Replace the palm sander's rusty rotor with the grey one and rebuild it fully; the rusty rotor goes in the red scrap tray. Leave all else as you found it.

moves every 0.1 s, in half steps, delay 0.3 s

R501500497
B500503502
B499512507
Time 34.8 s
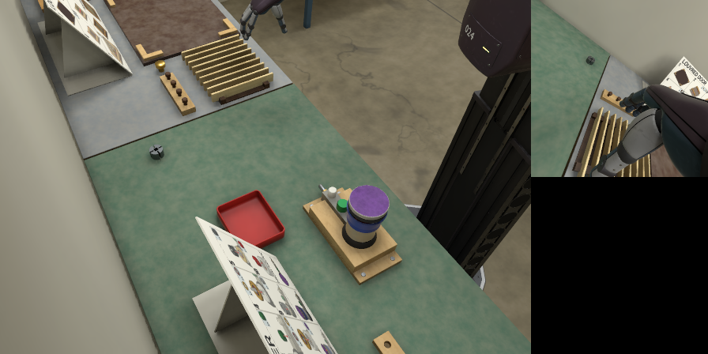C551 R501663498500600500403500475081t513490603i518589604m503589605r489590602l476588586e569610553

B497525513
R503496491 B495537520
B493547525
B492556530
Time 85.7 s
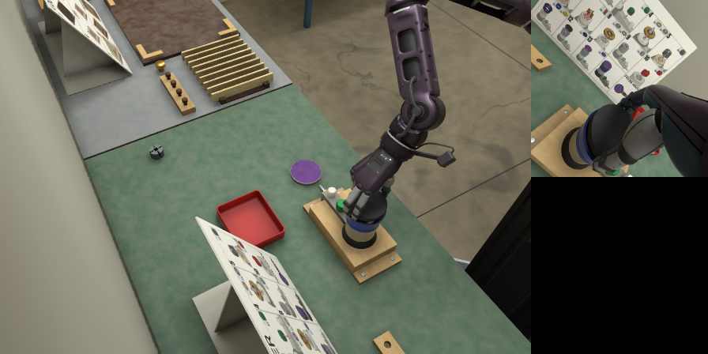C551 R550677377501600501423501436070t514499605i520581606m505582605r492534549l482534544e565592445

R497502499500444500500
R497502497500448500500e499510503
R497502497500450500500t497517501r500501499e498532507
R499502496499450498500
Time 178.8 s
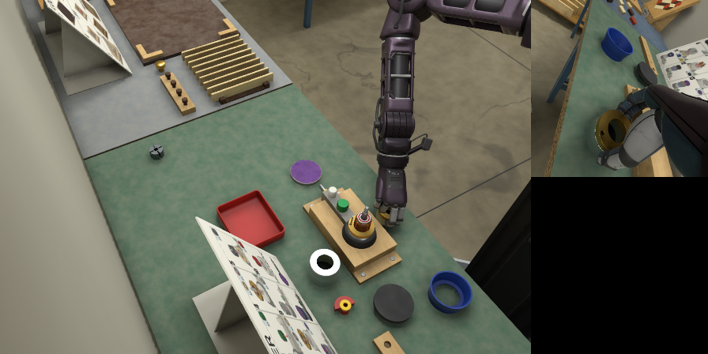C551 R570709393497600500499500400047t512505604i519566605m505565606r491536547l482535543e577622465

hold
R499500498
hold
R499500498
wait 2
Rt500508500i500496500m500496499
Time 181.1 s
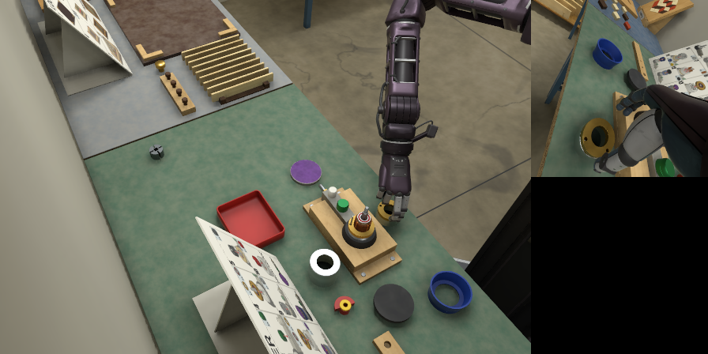C551 R569698393496600500499500400069t512499605i520580606m505580605r492534555l482533550e579617469

hold
Rt500499500i499501500m500495499
Rt500496500i497504500m499477493
Rt500493499i495507499m499461475
Rt500492499i494507498m500465462
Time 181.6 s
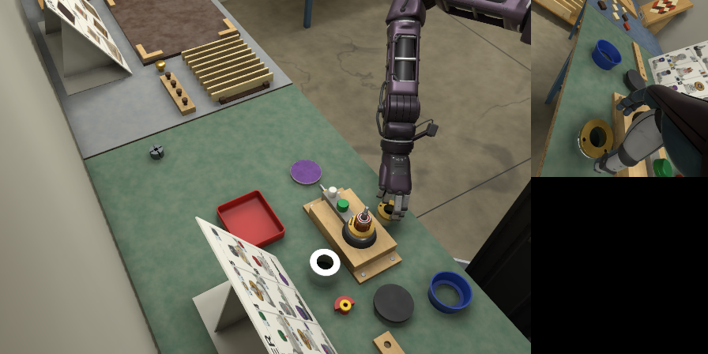C551 R569698393496600500499500400069t512499605i520580606m505580605r492534556l482533550e580616469

Rm501481467
hold
Rm501499494
Rm500500498
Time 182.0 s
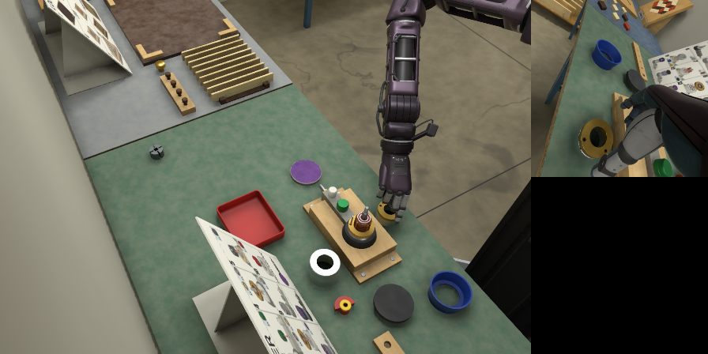C551 R569698393496600500499500400060t512491604i514588604m504539573r492534556l482533550e580616469

R501492497
R501454497502510506500
R502414493503520510500t500509501i500495501
R495396478505528515500t500510501
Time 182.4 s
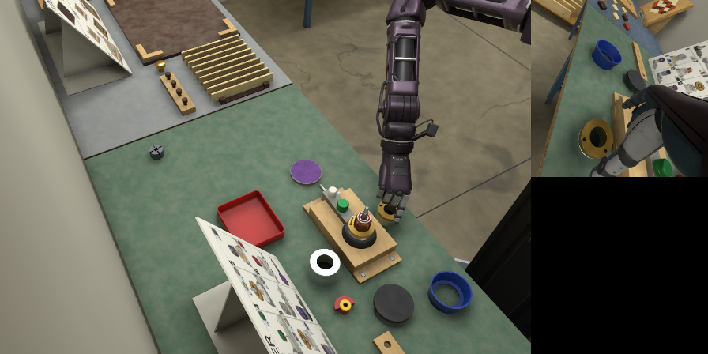C551 R569698393496600500499500400061t512490603i513589604m505537563r492534556l482533550e580616470

R490406463505532517500i500495501
R482434449508534518500t500506500i500493500
R477460442508536518500t500507500e445496440
R472480433506536519500t500507500i500494500e434504418
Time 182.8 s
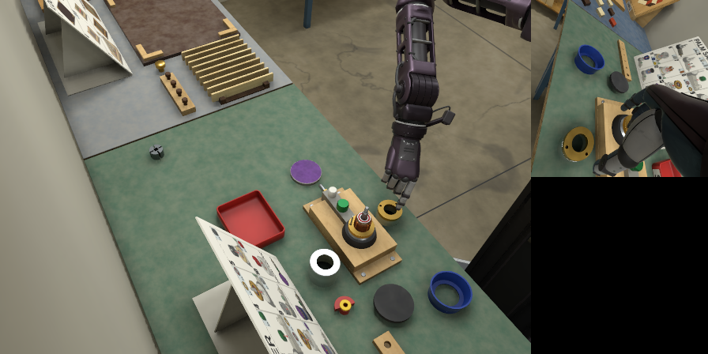C551 R569683391490599503486502401050t512498604i513584605m505537562r492534556l482533550e583614474

R470490428506536519500t500507500i500494500
R471498423507538521500t500505500i500493500
R474506424507538521500t500504500i500494500
R476522432505532517500t500503500i500494500e456526390
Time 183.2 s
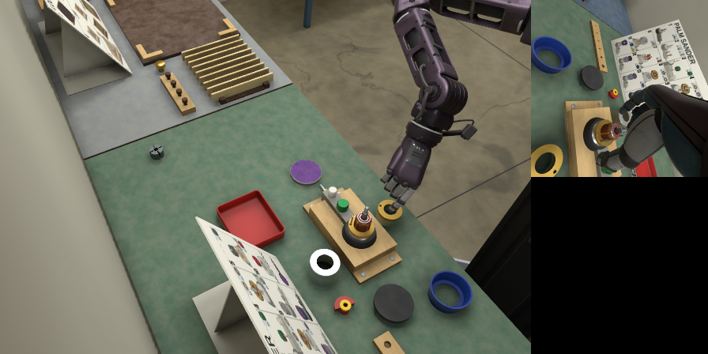C551 R563675379479597513460503408037t512507604i513575605m505537562r492534556l482533550e571614459

R480542445504526513500t500503500i500494500e468516401
R487568466503516510500t500504500i500495500e484528430
R495578483i500495500e497538457
R503560495t500504500i500495500
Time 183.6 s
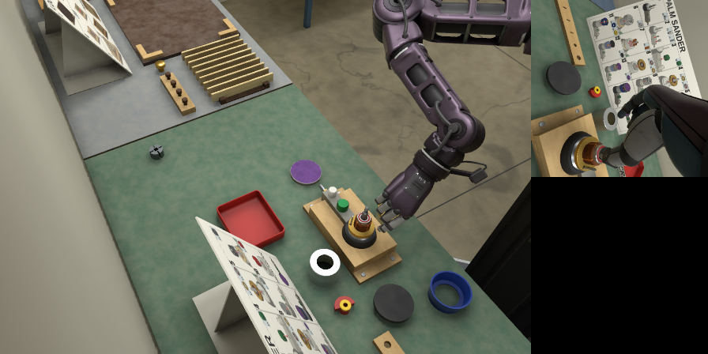C551 R557679366472593522441501420028t512511604i513567605m505537562r492534556l482533550e562618437

R504528499t500504500i500496500
Rt500504500i500496500
Rt500504500i500496500
Rt500504500i500496500
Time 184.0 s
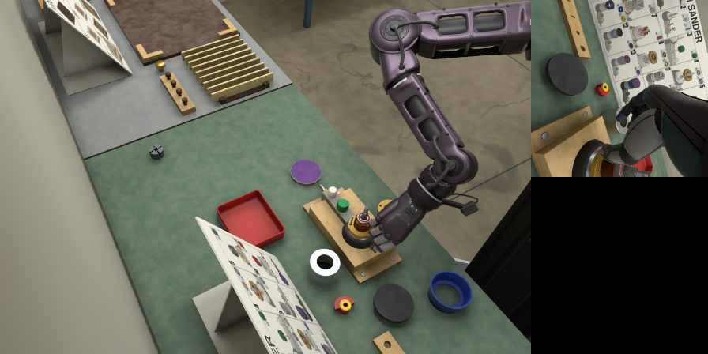C551 R556690364470593523438500421022t512515604i513562605m505537562r492534556l482533550e561623432

Rt500504500i500496500
Rt500504500i500496500
R502498499t500504500i500496500
Rt500504500i500496500
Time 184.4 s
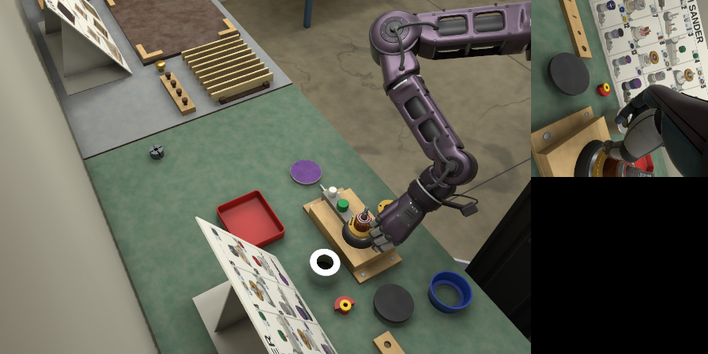C551 R556690364470593523438500421015t513520604i513558605m505537562r492534556l482533550e561624432

Rt500504500i500496500
Rt500504500i500496500
Rt500504500i500495500
Rt500504500i501495500
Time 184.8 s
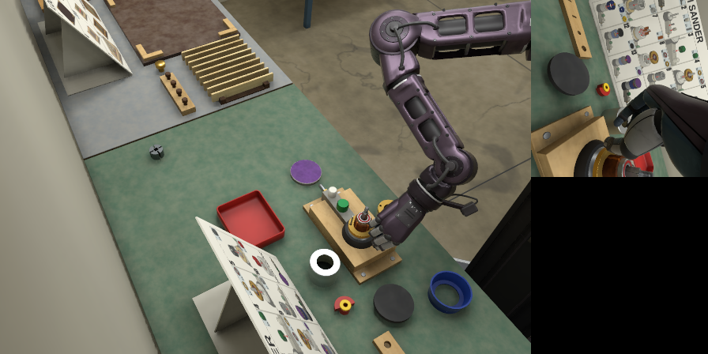C551 R556690364470593523438500421008t513524604i513553605m505537562r492534556l482533550e561624432

Rt500504500i501495500
Rt500504500i501495500
Rt500504500i501495500
R502510499t500504500i500497499
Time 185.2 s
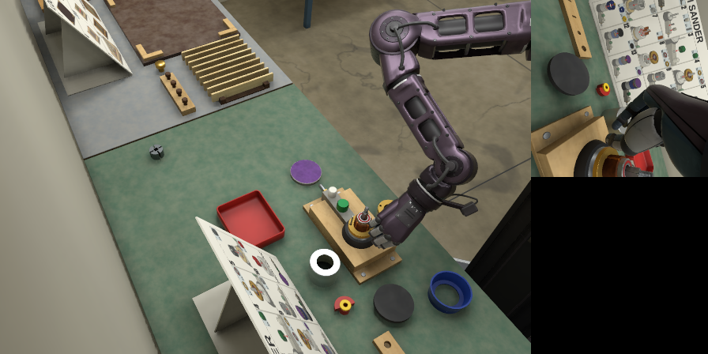C551 R556690364470593523438500421000t513529604i514547606m505537562r492534556l482533550e561624432

R503534501t500504500
R501552504t500503500i500498500
R501556504500498500500t500506499i500496499m500500499r500500499
R499546504t501510497i502492497m500500498r500500498l500500498
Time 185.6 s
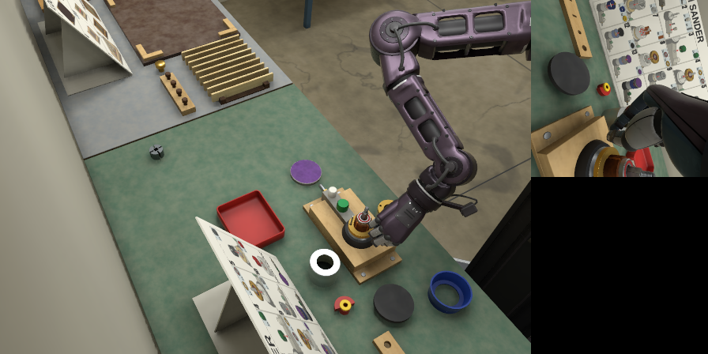C551 R556691364470593523438500421000t513532605i514542605m505537562r492534556l482533550e561624432

R498530507m500500497r500500497
R497514509i501492497m500500497
R497504509i500492497m500500497r500500498l501500498
R498500507m500500497r500500498
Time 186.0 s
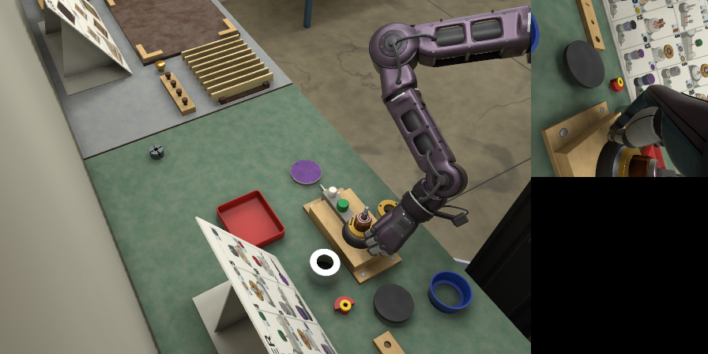C551 R556702366470593523439500421000t513534605i515542605m505537560r492534554l482533548e563630432

R499500504r500500498l501500498
R499500504m500500497r500500498l500500498
Rr500500498
Rr500501498l500501499
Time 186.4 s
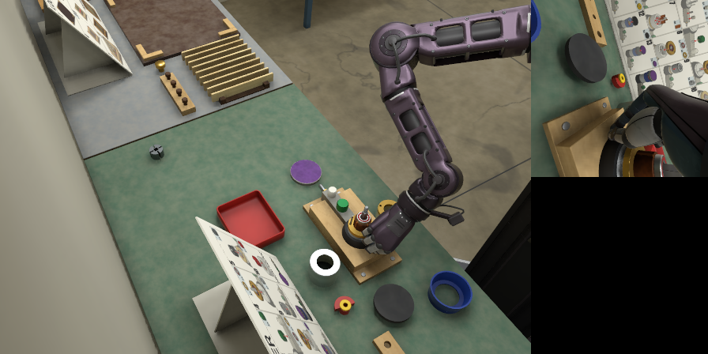C551 R555702367470593523439500421000t513535605i514543605m505537557r492534551l483533546e563630433

Rm500501499
hold
R500500500r500501499l500501499
R504492494
R508480485e493488483
R510454484
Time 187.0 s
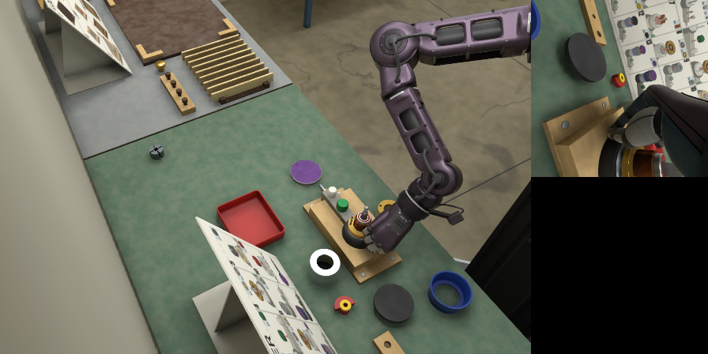C551 R555702367470593523439500421000t514535605i514543605m505538554r492535549l482534545e563630434

R506430487499496496500
R503418497496488489500
R500422500494478481500
R499428503492474475500
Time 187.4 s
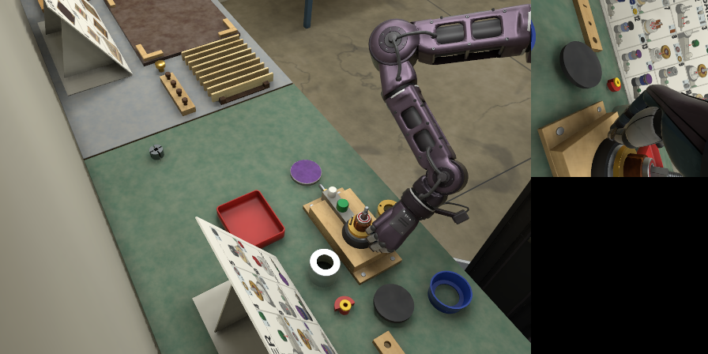C551 R556697365470593523439500421000t512535605i514543605m505538554r492535548l482535544e562628432

R499430503491472473500t501507497e510434551
R496442508491470473500t500501499i500499499m500499502r500500501l500500501
R492458513491470473500t500488500i499513501m500499505r500499504l501498502
R488476521491470471500t500478500i498524501m500499507r500499503l500499504
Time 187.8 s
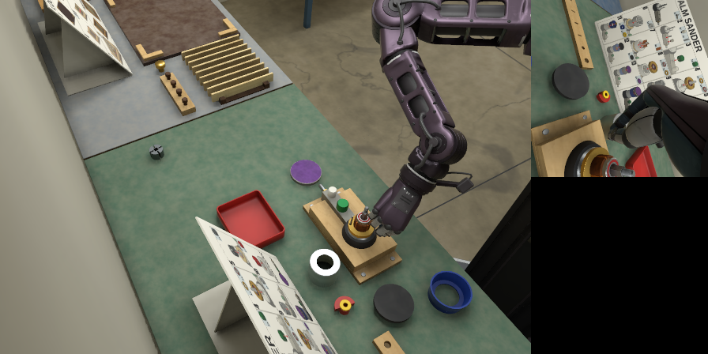C551 R556682365480597516451504413000t512535605i514543605m505538554r492535548l482535544e562618440

R485486526491470471500t500478500i499524500r500498504l500499503
R481494527491472473500
R481496527491472473500m500500502r500499502l500500501
R481500527491472473500r500500502l500500501
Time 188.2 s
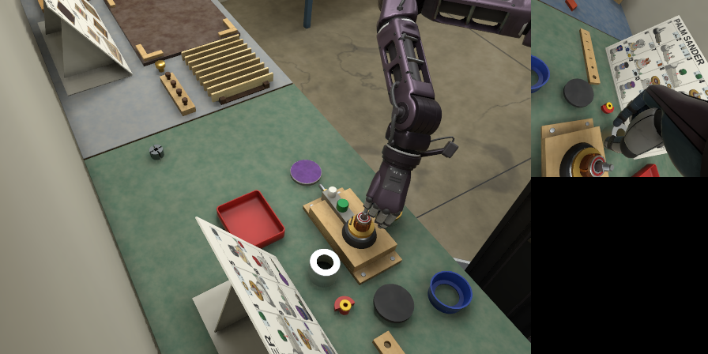C551 R554675369498600507473506404021t512516605i513563606m505536561r492534552l482533547e566607451

R483502526490472474500l500500501
R488514521491476480500l500500501
R492528515493482485500r500501501l500500501
R498542507498490492500l500500501
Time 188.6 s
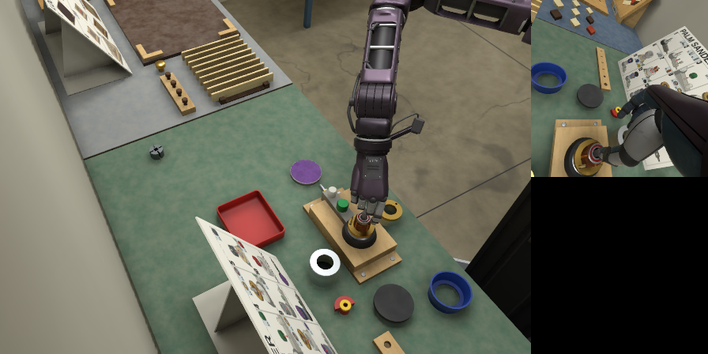C551 R551675373512599502489504401030t512510604i513569605m505536562r492533555l482533548e568607454

R503550501
R504538499
hold
hold
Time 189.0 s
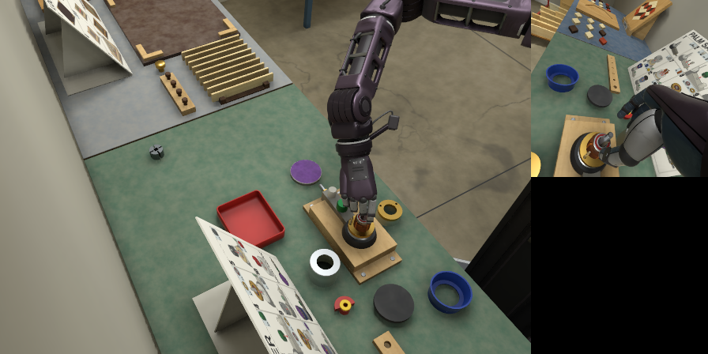C551 R550680376521598500499500400030t512510604i513569605m505536563r492534556l482533549e568612453

hold
R502512499500498500500
R502524499
R502530499
R502524499498498501500
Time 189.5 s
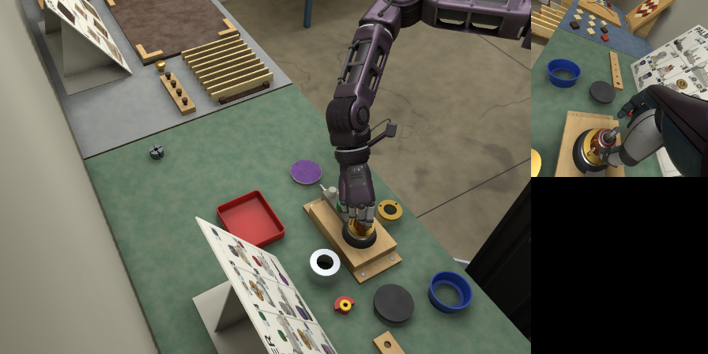C551 R550684376520598500499500400030t512510604i513569605m505536563r492534556l482533550e567615452

R502522499e498510494
R504520499e498506494
hold
R502504499
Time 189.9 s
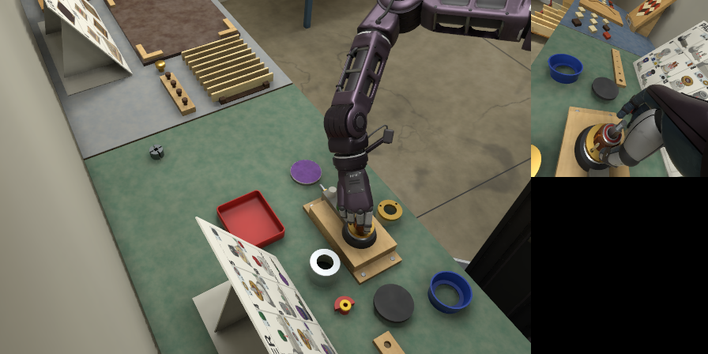C551 R550689376521598500501500400030t512510604i513569605m505536563r492534556l482533550e567617451

hold
Rt501505500i500495500
hold
Rt500505500i500495500
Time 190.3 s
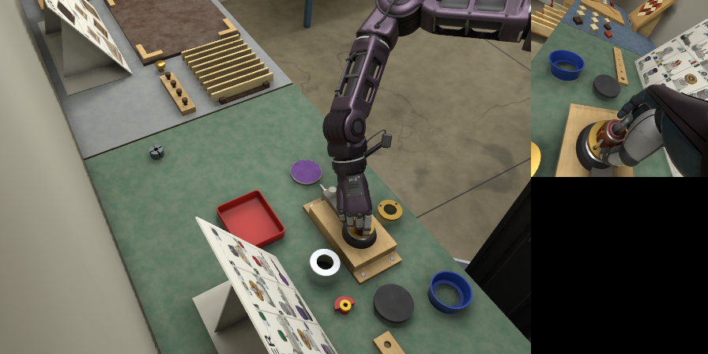C551 R550692376521598500501499400030t512510604i513569605m505536563r492534556l482533550e567618450

Rt500504500i500495500
Rt500504500i500495500
Rt500501500i500495500
Rt500498500i500495500
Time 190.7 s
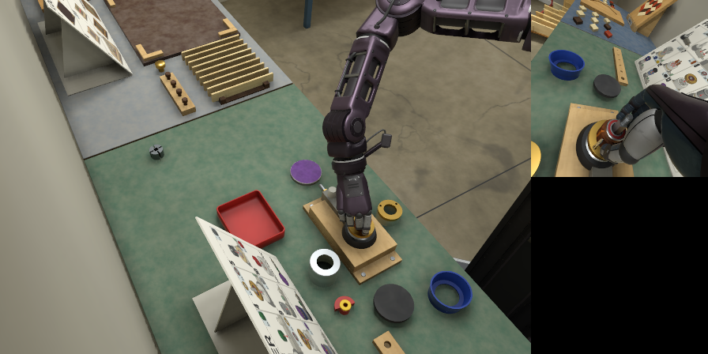C551 R550692376521598500501499400023t513514604i513563605m505536563r492534556l482533550e567618450

Ri500495500
Rt500503499i500497499
Rt501509499i501494498m500500498r500500498l501500499
Rt500511499i501492498m500500497l501500498
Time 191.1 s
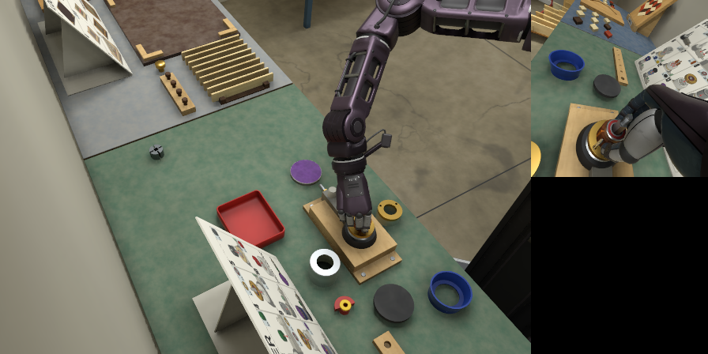C551 R550692376521598500501499400020t513514605i513558606m505536563r492534556l482533550e567618450

Rr500500497
Ri501491498m500500497l500500498
Rm500500497r500500498l500500498
Rt501509498r500500498
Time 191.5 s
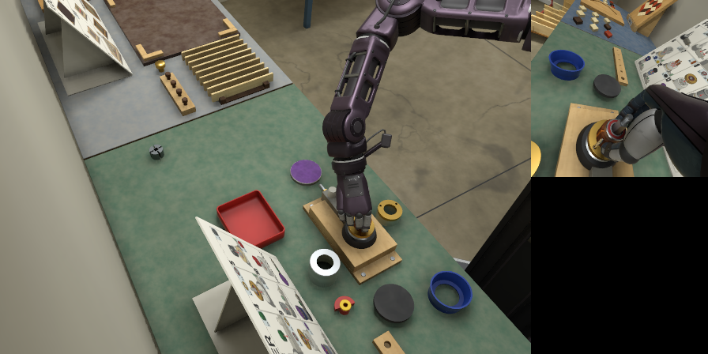C551 R550692376521598500501499400018t513516605i513557605m505536560r492534554l482533548e567618450

Rm500500497r500500498l500501498
R501494497
R502486499m500500497r500500498l500501498
R502476499
R504472499m500501498r499500498l500501498
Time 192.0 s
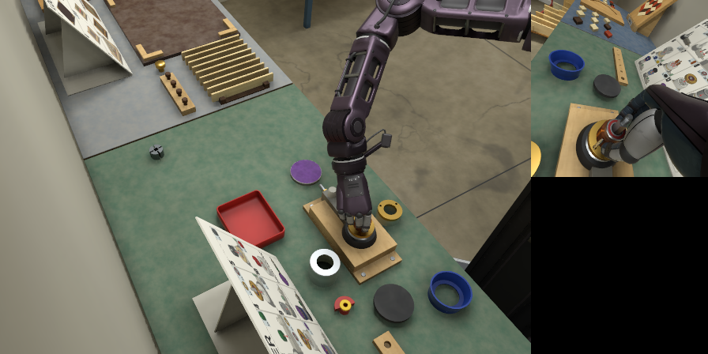C551 R550692376521598500501499400018t513516604i513557605m505537556r492534551l482534545e567618450

R504472499
R502470499
R502468499r500501499
R501468497
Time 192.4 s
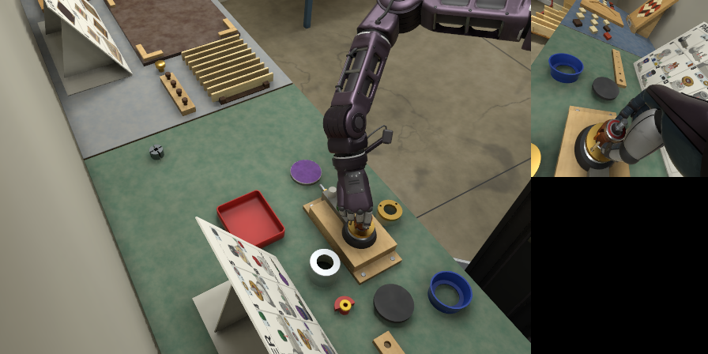C551 R550688376521598500501499400019t513516604i513557605m505537553r492534549l482535543e567616451

R503468497
R502468499
R502466499
R502466499
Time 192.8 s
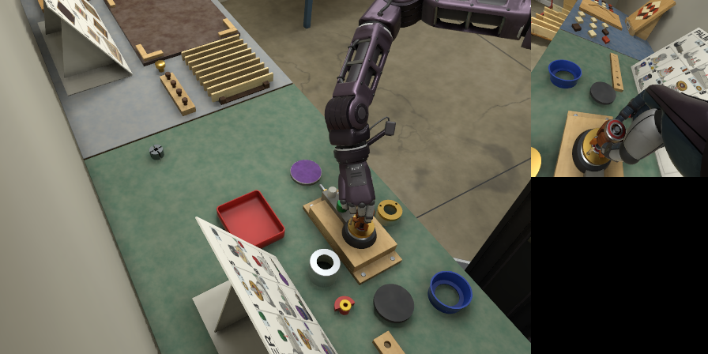C551 R550683376520598500501499400019t513516604i513557605m505538553r492534548l482535543e567614452

R504460499
R501446497e502474508
R502450499
R504470499
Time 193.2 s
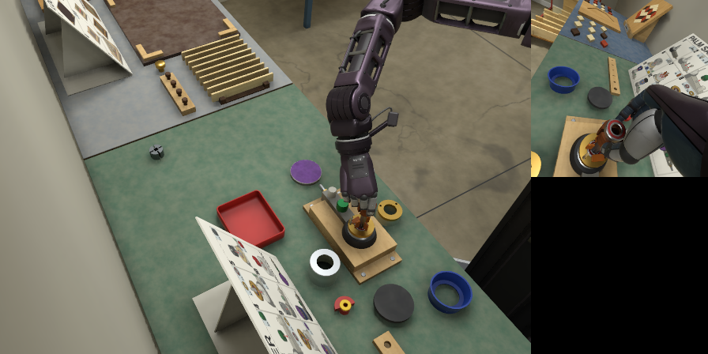C551 R550676376521598500501499400019t513516604i513557605m505538553r492535548l482535543e568611454

R504490499
hold
hold
R466498507500514500500
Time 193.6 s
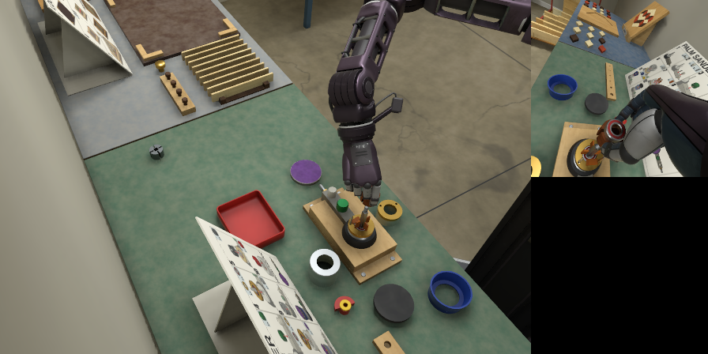C551 R550669376520598500501499400019t513516604i513557605m505538553r492535548l482535543e568608455

R433498513500530500500
R407498519500540500500
R407500519500540500500
R407500517500540500500
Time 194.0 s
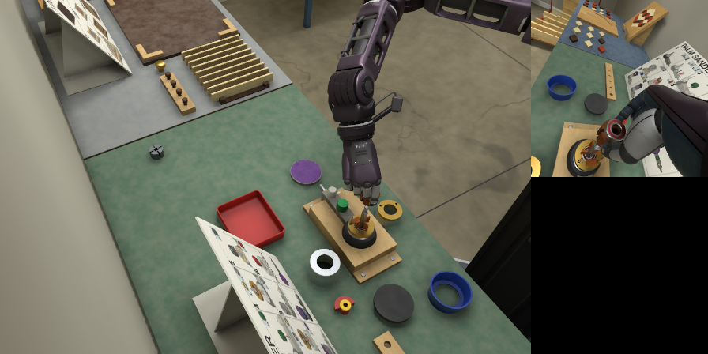C551 R546669377521598499496499400019t513516604i513557605m505538553r492535548l482535543e568608455

R407498517500540500500e490498482
R407496517500542500500e486496477
R409496519501540502500
R411500518501540502500
